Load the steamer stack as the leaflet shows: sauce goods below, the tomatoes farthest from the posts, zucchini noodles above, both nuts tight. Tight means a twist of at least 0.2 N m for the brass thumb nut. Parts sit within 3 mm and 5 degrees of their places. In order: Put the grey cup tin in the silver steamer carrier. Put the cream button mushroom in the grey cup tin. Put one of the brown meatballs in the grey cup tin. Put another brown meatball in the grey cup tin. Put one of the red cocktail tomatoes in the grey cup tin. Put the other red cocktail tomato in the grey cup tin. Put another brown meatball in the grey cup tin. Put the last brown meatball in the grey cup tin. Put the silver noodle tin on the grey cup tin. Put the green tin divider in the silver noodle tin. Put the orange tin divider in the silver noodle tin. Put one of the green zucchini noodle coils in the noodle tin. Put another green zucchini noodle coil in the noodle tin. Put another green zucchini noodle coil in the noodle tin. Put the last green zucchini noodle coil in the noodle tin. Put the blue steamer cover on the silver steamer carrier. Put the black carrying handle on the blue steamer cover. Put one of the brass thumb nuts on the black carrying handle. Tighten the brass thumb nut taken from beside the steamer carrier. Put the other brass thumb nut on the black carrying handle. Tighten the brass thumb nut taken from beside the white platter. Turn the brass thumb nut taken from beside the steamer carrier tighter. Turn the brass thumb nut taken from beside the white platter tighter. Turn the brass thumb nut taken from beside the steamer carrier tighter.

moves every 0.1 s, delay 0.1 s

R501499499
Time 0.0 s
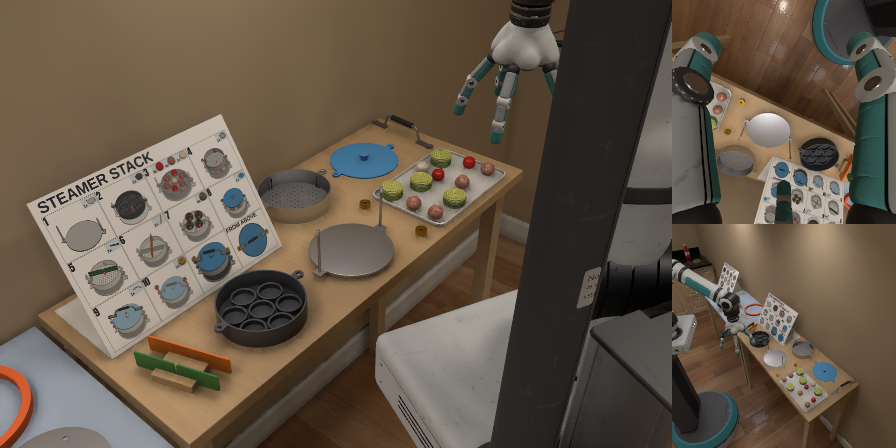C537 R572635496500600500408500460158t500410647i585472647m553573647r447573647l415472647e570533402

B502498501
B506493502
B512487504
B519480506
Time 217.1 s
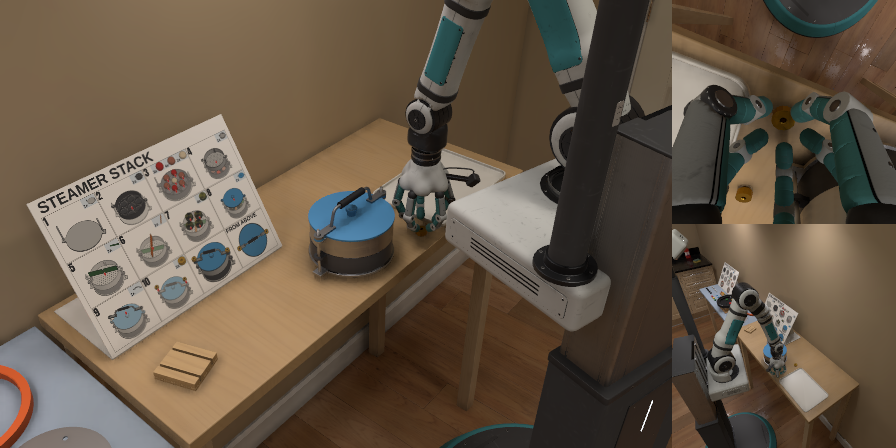C537 R543721542500600500405500470038t500470646i524492646m515521646r485521646l476492646e570563517

Rt500502500i503499501m502503501r498503501l497499501
hold
Rt500498502
hold
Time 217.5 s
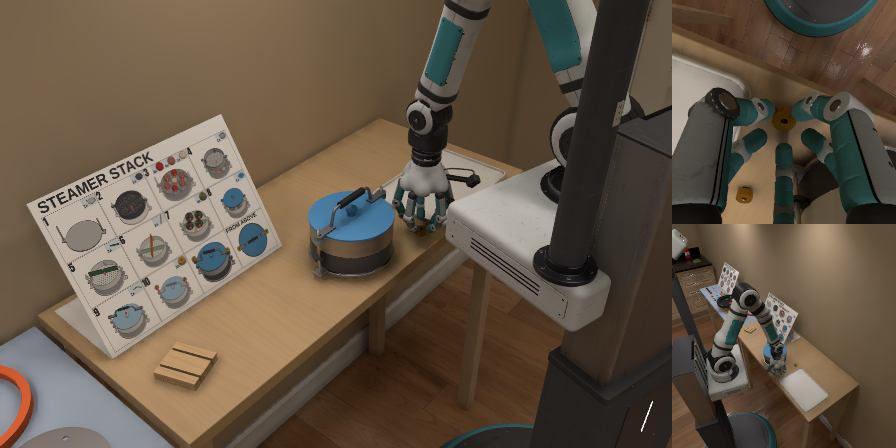C537 R543721542500600500405500470040t500472646i526491646m516522646r484522647l474492646e570563517

hold
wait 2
R501504499t500502500i499501500m499499500r501499500l501500500
R501509499t500505500i496502500m497496500r503496500l505501500
R500510500t500506500
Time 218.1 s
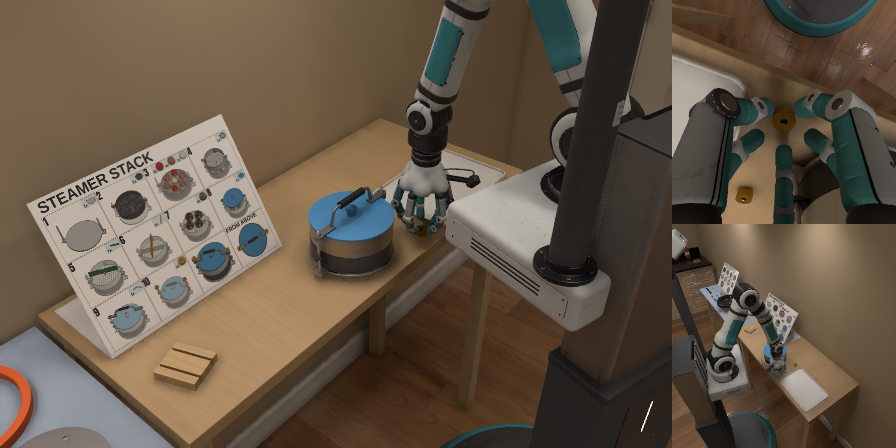C537 R543722542500600500405500470040t500472647i527491646m517523647r483523647l473491647e569564518

R501509501t500506500i495501500m497495500r503495500l505502500
R502506500t500506500i495501500m497495500r503495500l505502500
Rt500506500i495501500m497495500r503495500l505502500
R501500499t500506500i495502500m496495500r504495500l505502500
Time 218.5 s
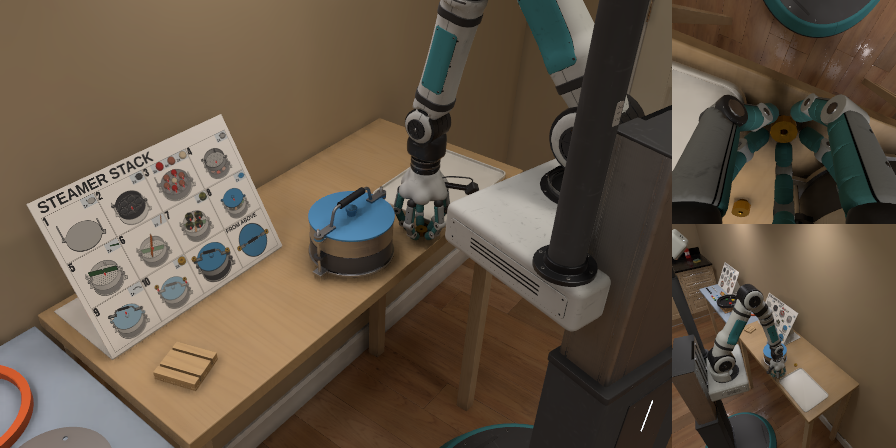C537 R543726542500600500405500470027t500480647i521493647m513518647r487518647l479493647e567566520

Rt500506500i495502500m496495500r504495500l505502500
Rt500502499i499500499m498498499r502499499l502500499
Rt500506496i493502496m495493495r505494495l508502495
Rt500511493i487504492m491488491r509488491l514504492
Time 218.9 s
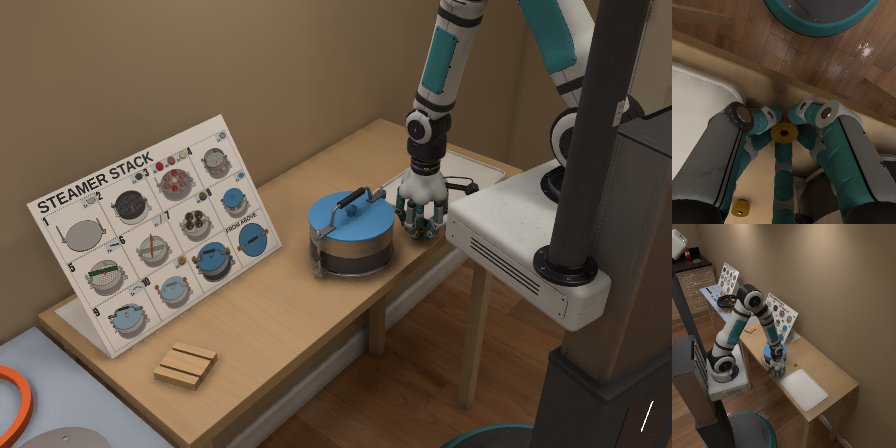C537 R543726542500600500405500470022t500482648i519494647m512516648r488516648l481494648e566566520

Rt500514492i483505490m488485489r511485489l517506490
Ri484505491
R502494500r510486491
R502488500500499500500
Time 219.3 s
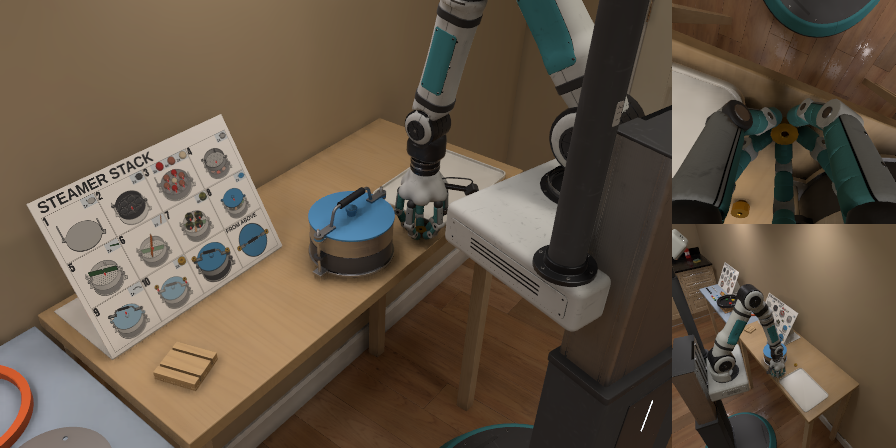C537 R543726542500600500405500470020t500483647i518494646m512515647r489515646l482494646e567566520

R502480500500497500500
R501472500500494500500
R501464500500491500500
R501458500500488500500
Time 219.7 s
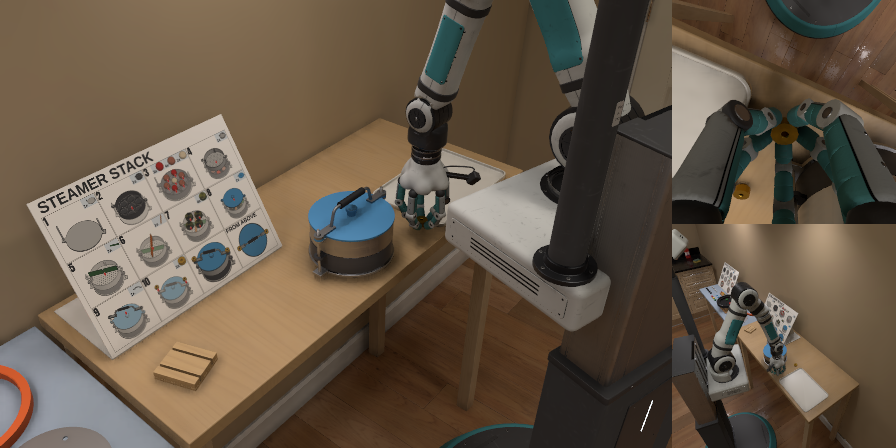C537 R543716542500600500407500463020t500483647i518495646m511515647r489515647l482494646e576559512

R501455499500486500500
R500456499500485500500
R497460498500486500500
R494464496500487500500
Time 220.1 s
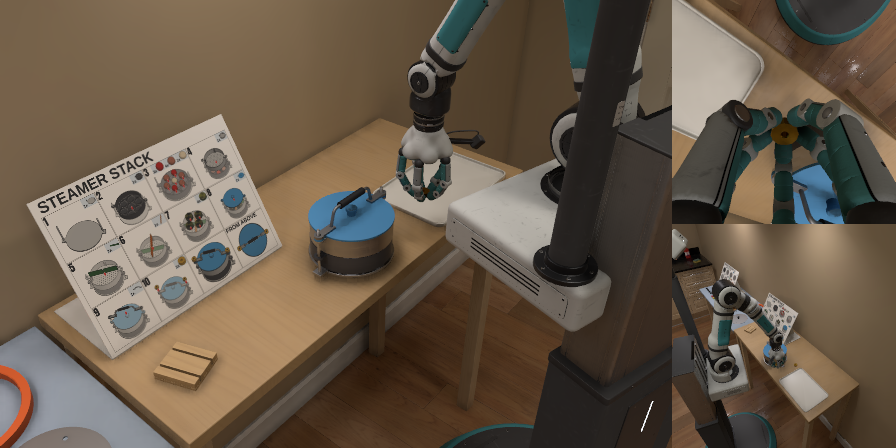C537 R543697541500600500417500444020t500483647i518495646m511515647r489515647l482494646e590553498

R491469494499488500500
R487474492499488500500i485503492
R483479489500488500500
R479484487500488500500
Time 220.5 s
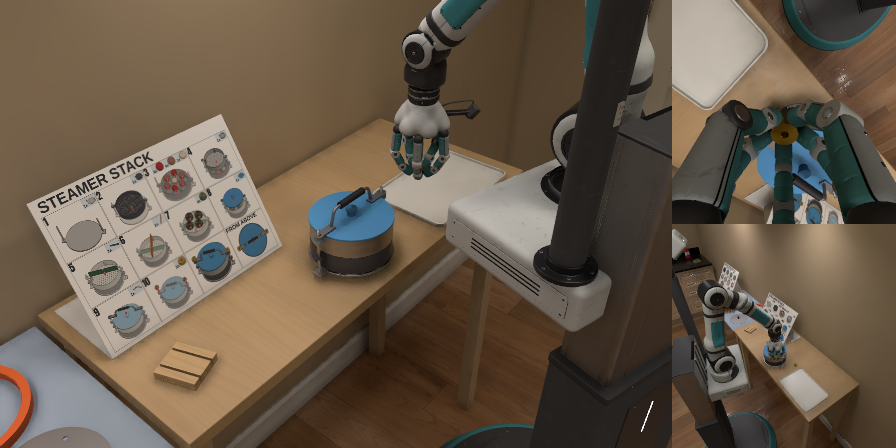C537 R537684538500600500429500430020t500483647i518495646m511515647r489515647l482494646e596551492

R476489484499488500500
R472493483499487500500
R467497480500485500500
R463500477500483501500
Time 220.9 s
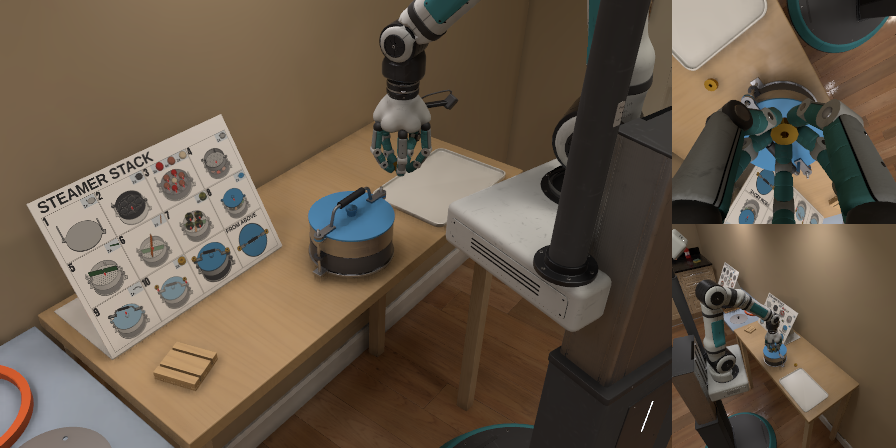C537 R525680531500600500444501417020t500483647i518494646m511515647r489515647l482494646e592552492

R461503474499482501500
R460507474499482501500
R460512475499482501500
R463516476500483501500
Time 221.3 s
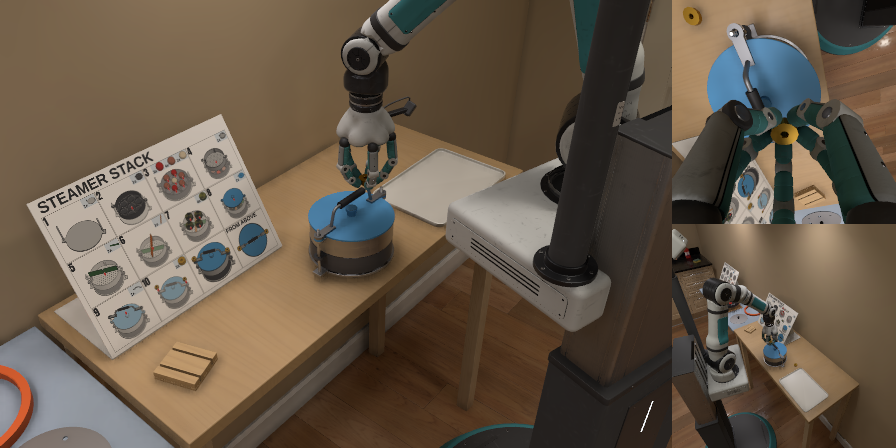C537 R508682519500600500469500405020t500483647i518494646m511515647r489515647l482494646e579554494

R468518480500486501500
R474518483499489501500
R480516487499492501500
R485514490500494501500
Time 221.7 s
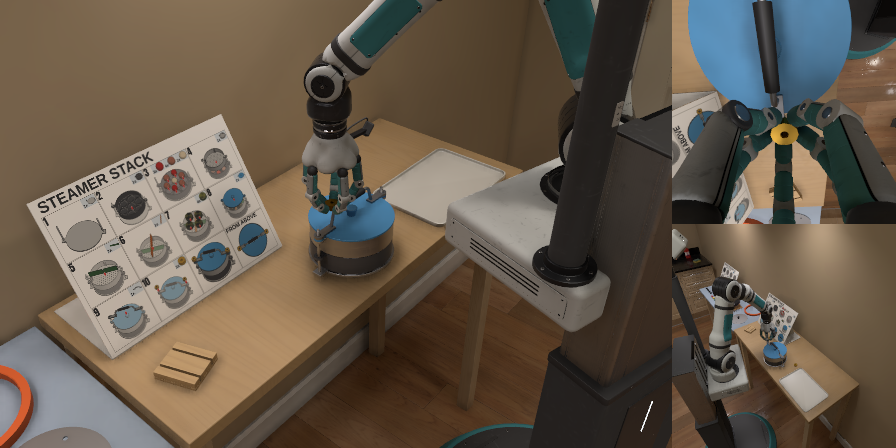C537 R494690511501600500488500401020t500483647i518494646m511515647r489515647l482494646e566559494

R490511493
R495508495
R498504498m487487490
hold
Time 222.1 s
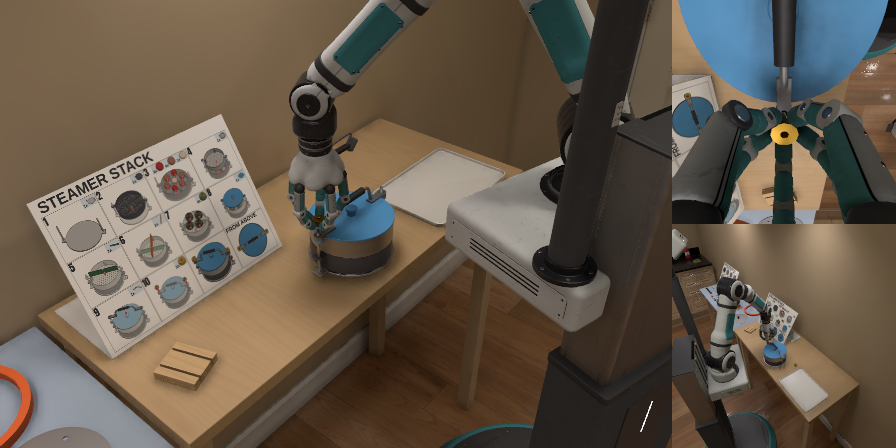C537 R489695508500600500492500400020t500483647i518494646m511515647r489515647l482494646e562562494

hold
R502499500
hold
R502501501
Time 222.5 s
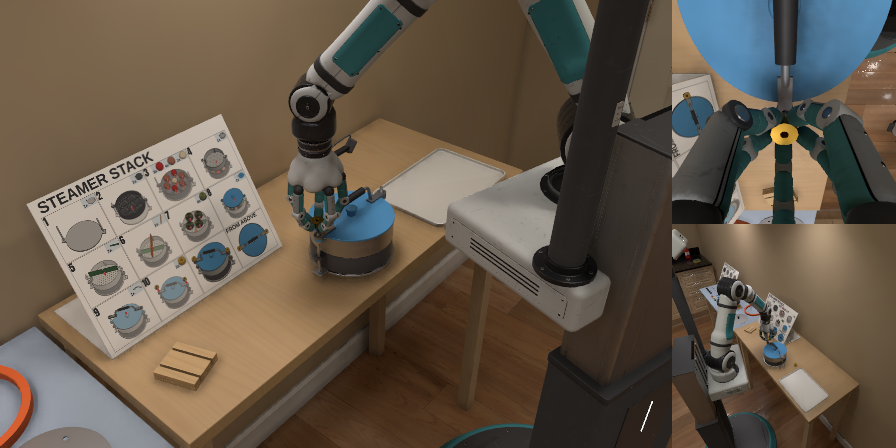C537 R489695508500600500492500400020t500483647i517494646m511515647r489515647l482494646e562562494

R502502501i485502493
R502502501
R502502500
R502503500
